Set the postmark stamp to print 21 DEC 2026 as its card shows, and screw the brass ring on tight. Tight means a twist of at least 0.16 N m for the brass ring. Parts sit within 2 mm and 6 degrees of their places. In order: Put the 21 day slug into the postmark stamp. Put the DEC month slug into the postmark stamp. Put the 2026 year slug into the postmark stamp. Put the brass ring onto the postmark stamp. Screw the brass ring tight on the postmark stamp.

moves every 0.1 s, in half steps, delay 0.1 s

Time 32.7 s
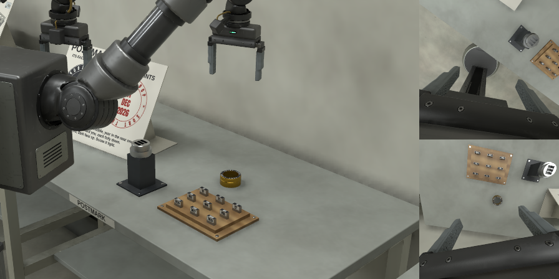C523 R513630666500600500408500539110e495555605 L407633677500600500592500461110e345548695

hold
L500498500
L500494500
Re506496500 L500490500e500490500
Re511490499 L498486499e501482502
Re513488499 L498480499e501478502
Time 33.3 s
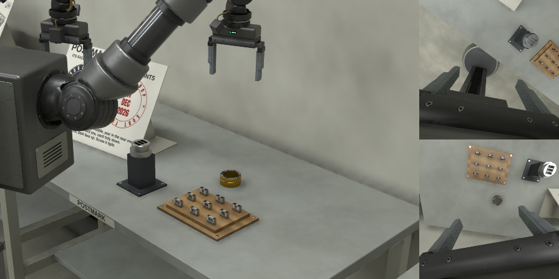C523 R513630666500600500408500539110e496554604 L407632677500600500592500461110e345546695

R498502499e515488500 L500476500e502476501
Re515486498 L500470500e500472500
Re516482500 L500466500e500466500
R500502500e518480501 L500464500e500462500
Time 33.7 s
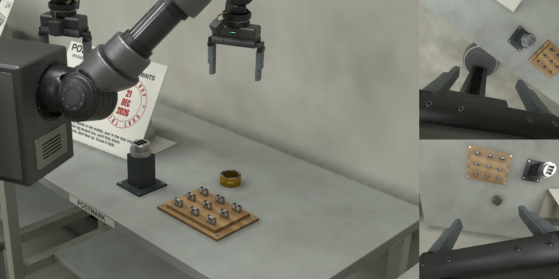C523 R513630666500600500408500539110e499551604 L407627677500600500592500461110e345540695

Re520478501 L500460500e502460501
Re520478501 L500458500e500456500
Re520478503 L500456500e500456500
Re520478503 L498454499e500456500
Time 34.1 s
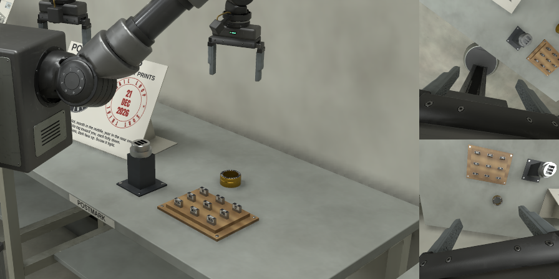C523 R513631666500600500408500539110e503546605 L407618677500600500592500461110e345532695

Re519478505 L498452499e500454500
Re517478505 L498454499e500454500
Re517476507 L500454500e501454498
Re517476507 L500454500e500456500
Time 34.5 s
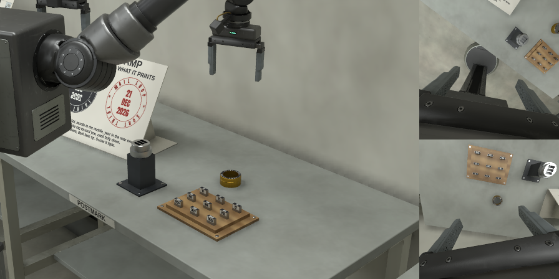C523 R513631666500600500408500539110e507541606 L407608677500600500592500461110e345522695

Re515478506 L500456500e500456500
R500498500e515478506 L500460500e500458500
Re514478508 L500462500e502458501
Re512480508 L498466499e501462502
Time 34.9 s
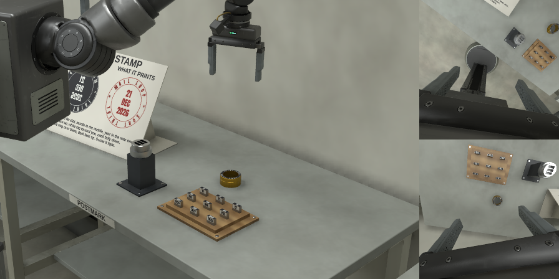C523 R514630666500600500408500539110e510537608 L407600677500600500592500461110e345513695

Re511484507 L498468499e501468502
Re509486507 L500472500e500474500
Re507488504 L500476500e500478500
R498498499e505490504 L500482500e500482500
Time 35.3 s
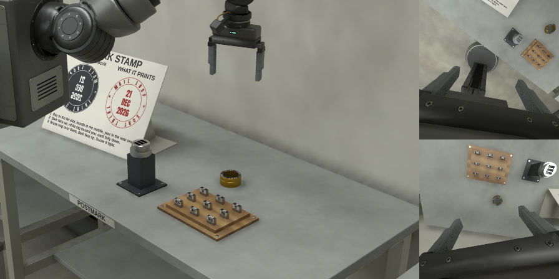C523 R513630666500600500408500539110e511534609 L407593677500600500592500461110e345507695

Re504492501 L500486500e500486500
L500492500
L498496499
hold
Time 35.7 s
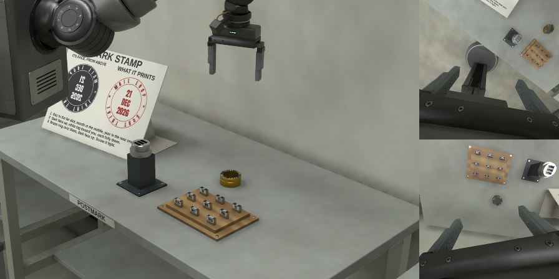C523 R513630666500600500408500539110e512533610 L407591677500600500592500461110e345506695

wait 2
R501498498
R505498495
R509496490501498498500
R514494485
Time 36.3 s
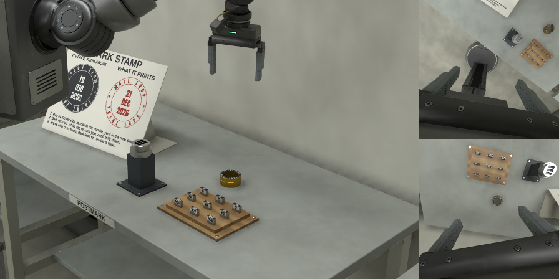C523 R514630665500600500408500539110e512533609 L407591677500600500592500461110e345506695

R520492479503496497500
R526492472503496497500e501496467
R530492465503494497500e499494460
R532492459501492496500e500498456
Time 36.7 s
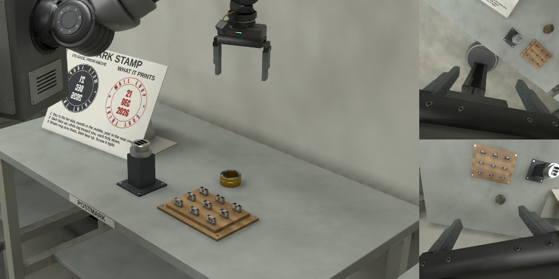C523 R519629661502600502407501537110e512532602 L407591677500600500592500461110e345506695

R533494455503492497500e502504449
R532498451503490497500e503506445
R532502444503488497500e502510440
R531506440502486499500e502516434
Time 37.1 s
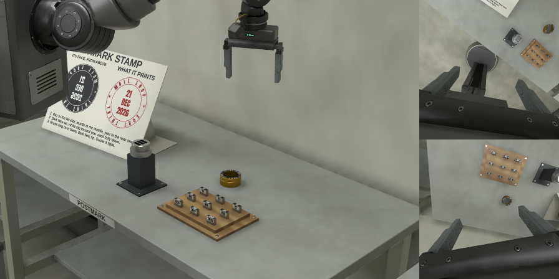C523 R525628651504600504405503530110e513534590 L407591677500600500592500461110e345505695

R527510439502486499500
R521516439502484501500
R514524442504480501500
R509532444503476503500
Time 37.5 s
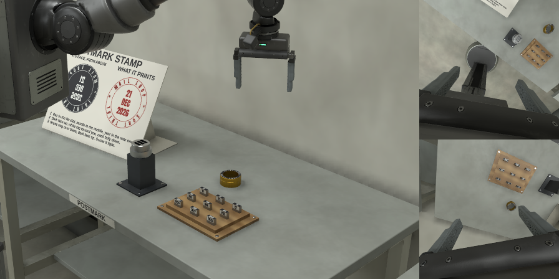C523 R530631639503600507402502519110e513540576 L407591677500600500592500461110e345506695

R501538451503474503500e503546443
R493544457503472505500e506552448
R485550465505468505500e507560452
R478554473507464506500e508566463
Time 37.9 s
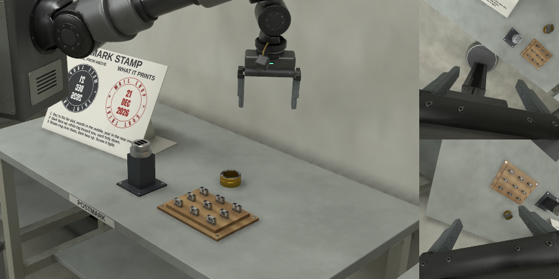C523 R530639629499599511400499500110e514551565 L407591677500600500592500461110e345506695

R471558484507460506500e509568467
R464558494507456506500e512570480
R460558503507452506500e513572489
R457554513509448507500e515572500
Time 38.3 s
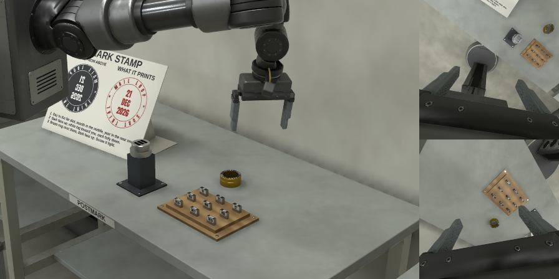C523 R524651626491599514405495471110e516565560 L407591676500600500592500461110e345506695

R455552521509444505500e516568511
R453548528510442503500e517566519
R450544532510440501500e517558528
R453534537511440499500e518548534
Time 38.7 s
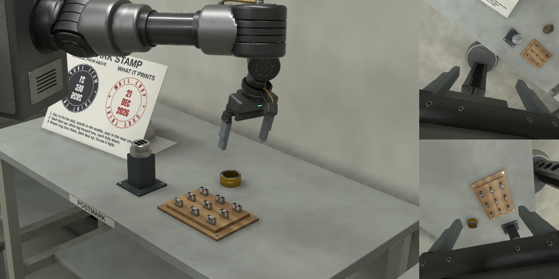C523 R515662631482597515424496435110e519578563 L407591677500600500592500461110e345506695

R456528538509440496500e516538540
R460524539510438494500
R465518538510436494500
R471512536508438492500e515518552 Le500500500
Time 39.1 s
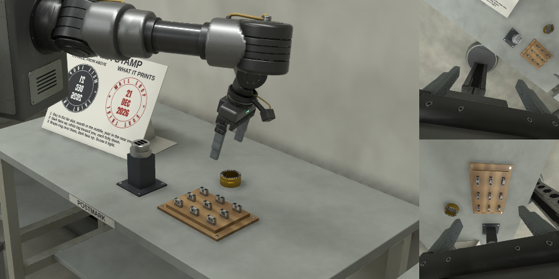C523 R506667638478597513459503409110e523586572 L407591677500600500592500461110e345506695

R476508533507440491500e515504552
R480502534508436488500e515496558
R485498533506434485500e515492560
R491496526504442487500e509488550
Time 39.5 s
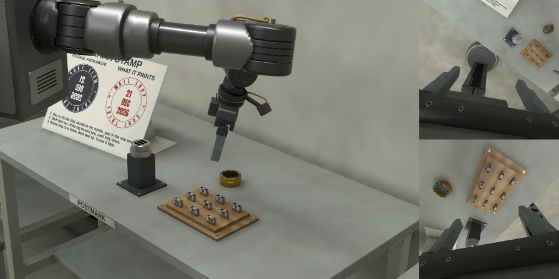C523 R502669645480598509501509400110e525586583 L407591676500600500592500461110e345506695

R496492522502450486500e506484545
R502490517502454486500e507482541
R506490514501456488500e504478537 Le501500502
R509488511499462487500e501478534
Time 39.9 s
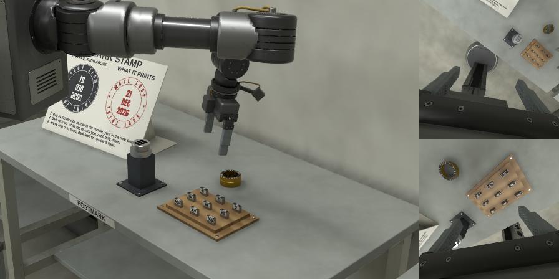C523 R501667649487599504537509407110e527583591 L407591677500600500592500461110e345505695

R509486511499466487500e503474528 L500500500
R510488509499470489500e499480527
R511488507499474489500e501482519
R509490505498478491500e499482518
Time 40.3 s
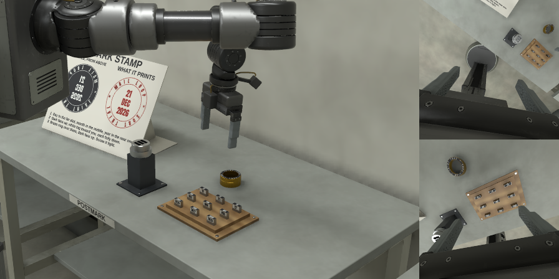C523 R504665651495600501559504419110e527578597 L407591677500600500592500461110e345506695

R509490505500482494500e498482514
R508492502500486494500e500486508
R506494502499492496500
R502498501499496498500
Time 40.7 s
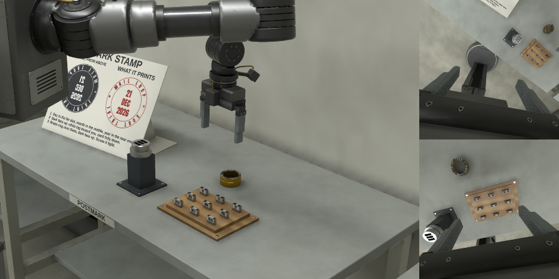C523 R506663652500600501568501427110e527575599 L407591677500600500592500461110e346505695

R500500500
hold
hold
R500518500500500500492
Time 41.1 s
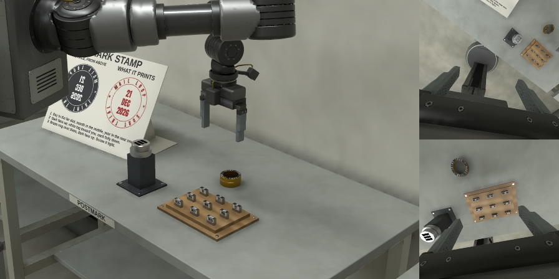C523 R506663652500600500569500427110e527575599 L407591677500600500592500461110e346505695

R501538498500500500479
R501556498
R501564498500500500479
R499574498
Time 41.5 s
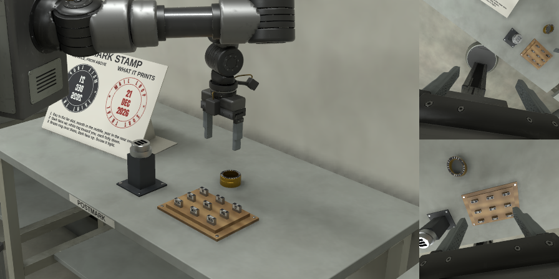C523 R506673652500600499569500427075e527579601 L407591677500600500592500461110e346505695

R497576497502498501486
R497578497e499528520
R497578495500500500487
R499572496
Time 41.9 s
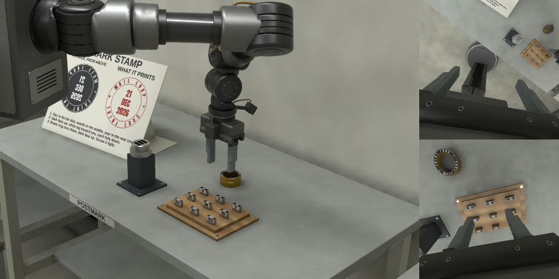C523 R505690651500600499569500428048e527586606 L407591677500600500592500461110e345506695

R499566496502500499492e496544507
R499558498e498540501
R499548498
R500528500500500500500
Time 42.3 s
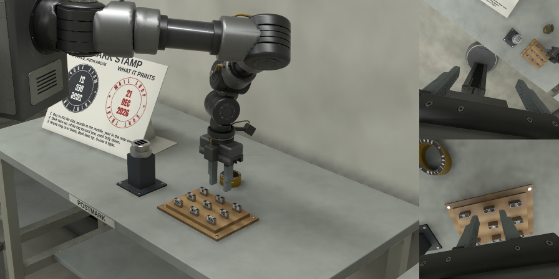C523 R505702650500600500569500428040e526593608 L407591677500600500592500461110e345506695

hold
hold
R498498499
hold
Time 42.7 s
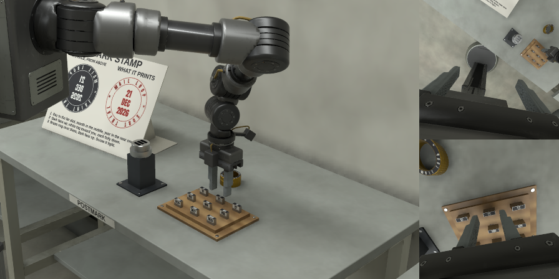C523 R505703650500600500569500428040e526594609 L407591677500600500592500461110e345506695

hold
R500506500500500500497
R500514500
R500518500
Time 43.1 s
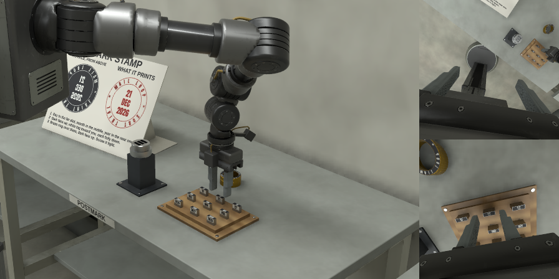C523 R505704650500600500569500428037e526595609 L407591677500600500592500461110e345506695

R501520498500500500496
R500520500
R498516499
R498508499
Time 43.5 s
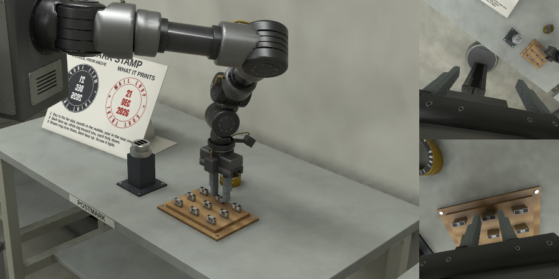C523 R505708650500600500569500428033e526597610 L407591677500600500592500461110e345506695

R500502500
hold
R500500500500500500497
hold
R500500500500500500497
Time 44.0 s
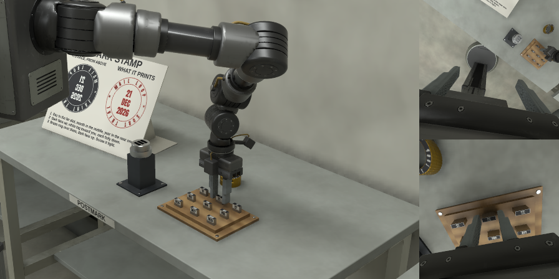C523 R505709650500600500569500428030e526597610 L407591677500600500592500461110e345506695

R500500500500500500497
hold
R500498500500500500497
hold
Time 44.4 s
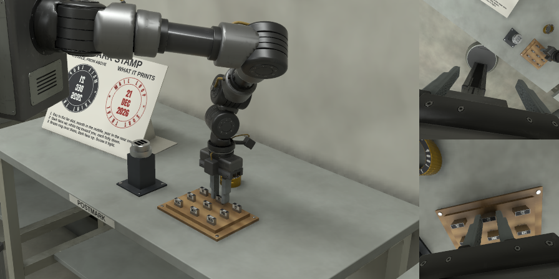C523 R505709650500600500569500428025e526597610 L407591677500600500592500461110e345506695

R500498500500500500497
R498500499
R498500499500500500497
hold
R500500500500500500497
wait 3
R500486500
R498474499
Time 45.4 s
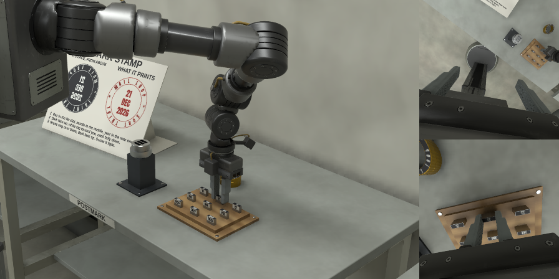C523 R505709650500600500569500428024e526597610 L407591677500600500592500461110e345506695

R498460501
R495452503
R492442506
R488438507
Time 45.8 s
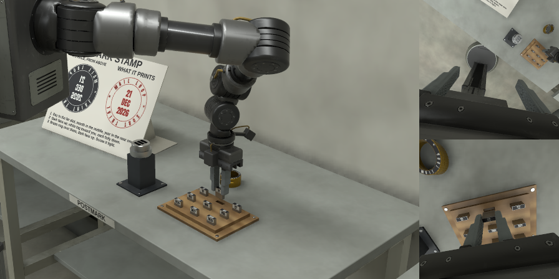C523 R505700651500600500569500428024e526592607 L407591677500600500592500461110e345506695

R480434513
R472432519
R460432526e500464531
R452434532
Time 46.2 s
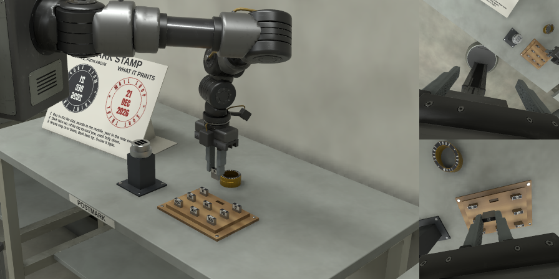C523 R500686654500600500569500428024e527586609 L407591677500600500592500461110e345506695

R442444538
R432452543
R427462546
R425468546
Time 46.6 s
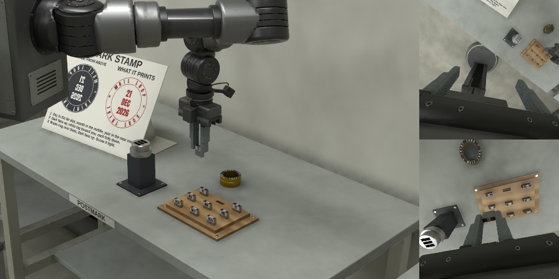C523 R488675662500600500569500428024e524581623 L407591677500600500592500461110e345506695

R425476548
R425482548e464482592
R428490544
R430494543
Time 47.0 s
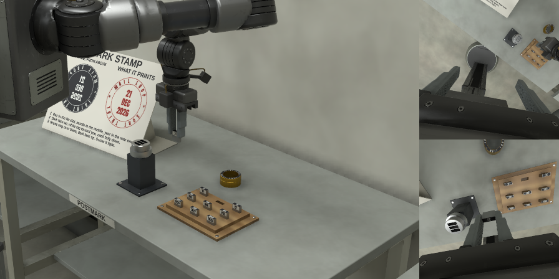C523 R473671671500600500569500428024e517578642 L407591677500600500592500461110e345506695

R435502540e454496577
R439508539e451486574
R450512532e456488561
R457516528
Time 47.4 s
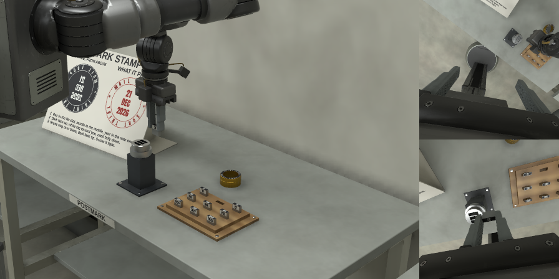C523 R460672680500600500569500428024e508576657 L407591677500600500592500461110e345506695

R467516520
R475514514
R488508507
hold
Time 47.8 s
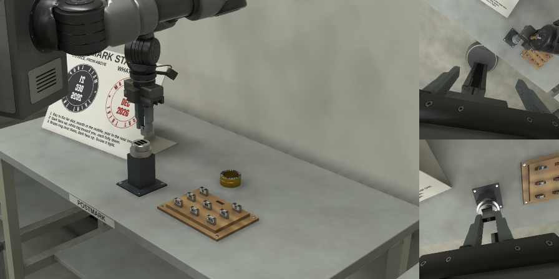C523 R454675684500600499569500428024e503578663 L407591677500600500592500461110e346505695

hold
hold
R500502500
R499506502
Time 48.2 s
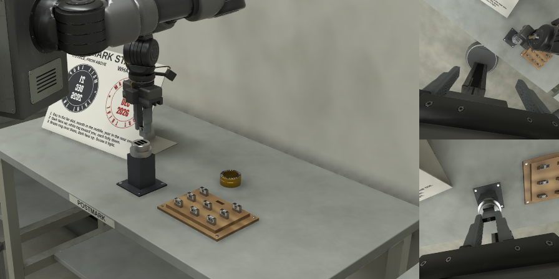C523 R454675684500600500569500428024e503579663 L407591677500600500592500461110e346505695

R499510502
R499510502500498500500
R500510500
R501508498
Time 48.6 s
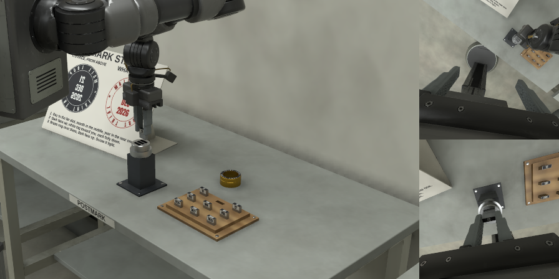C523 R454677684500600500570500428024e503580663 L407591677500600500592500461110e346505695

R501506498
hold
hold
hold
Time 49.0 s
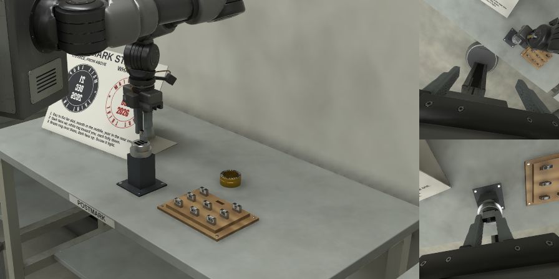C523 R454678684500600500570500428024e503581663 L407591677500600500592500461110e346505695

R500500500
R500504500
R500506500
R499508502
R499508502
R500510500
